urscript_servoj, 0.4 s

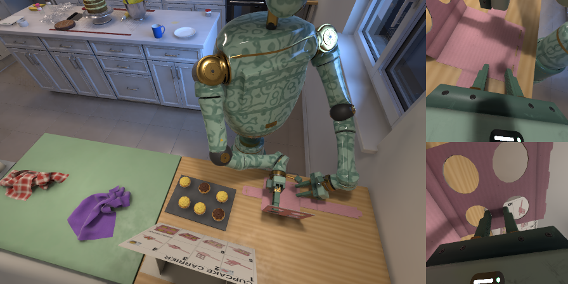R joints 37 12 -93 79 20 -141 80, 441 -143 101, 80 -58 -18, 15 -10 98, 27. L joints 41 14 -61 51 117 -88 -78, 393 35 18, -36 -62 -70, -86 51 0, 36. Torso joints 494. Base. Camera 639 -462 940, -58 21 -79, 39 92 -4
servoj([0.6414, 0.2053, -1.6207, 1.3826, 0.3561, -2.4541, 1.3904]) # right
rq_move(193) # right
servoj([0.7180, 0.2380, -1.0601, 0.8913, 2.0462, -1.5296, -1.3621]) # left
rq_move(172) # left
set_torso([0.494])
set_base([0.000, 0.000, 0.0000])

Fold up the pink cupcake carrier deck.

servoj([0.7723, 0.3281, -1.5867, 1.5582, 0.6051, -2.2130, 1.2163]) # right
rq_move(216) # right
servoj([0.7124, 0.2318, -1.0631, 0.8748, 2.0306, -1.5189, -1.3766]) # left
